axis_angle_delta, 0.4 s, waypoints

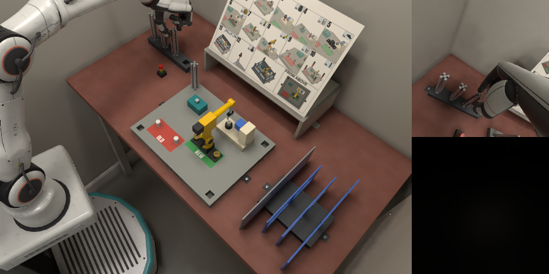R 700 299 144, 2 0 -100, 99 16 2, 16, tips 22 40 177, 22 93 178, 9 61 105, -14 57 94, -30 55 84. Base. Camera 288 -578 956, 28 45 -85, 85 -53 0

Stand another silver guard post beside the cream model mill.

position: 0.0 -0.1 -0.6; rotation: -0.25 -0.75 0.62 0.4; gripper: 1.4; thumb: 0.0 0.3 0.0; index: 0.0 -0.3 0.0; middle: 0.0 0.0 0.0; ring: 0.0 0.0 0.0; little: 0.0 0.0 0.0
base: 0.0 0.0 0.0
